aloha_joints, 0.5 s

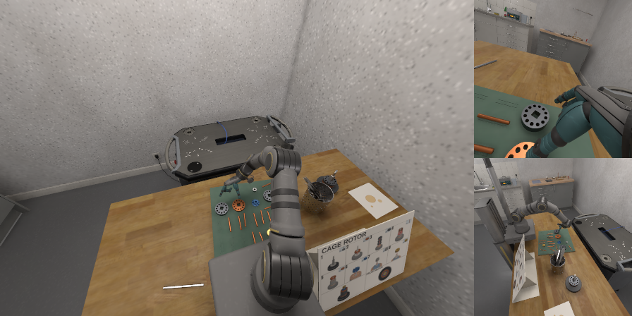R joints 24 58 15 85 34 63 -94, 452 36 96, -44 20 -88, 38 92 2, 61, tips 13 -11 103, 13 89 104, 5 36 62. Torso joints 592. Base. Camera 18 134 817, 67 -21 -71, -30 -95 0
[0.420, 1.020, 0.255, 1.483, 0.585, 1.100, -1.648, 0.75, 0.013, -0.011, 0.103, 0.013, 0.089, 0.104, 0.005, 0.036, 0.062, 0.592, 0.000, 0.000, 0.000]

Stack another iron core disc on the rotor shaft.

[0.284, 1.158, 0.275, 1.323, 0.509, 1.139, -1.637, 0.76, 0.013, -0.010, 0.104, 0.013, 0.090, 0.104, 0.005, 0.037, 0.062, 0.592, 0.000, 0.000, 0.000]
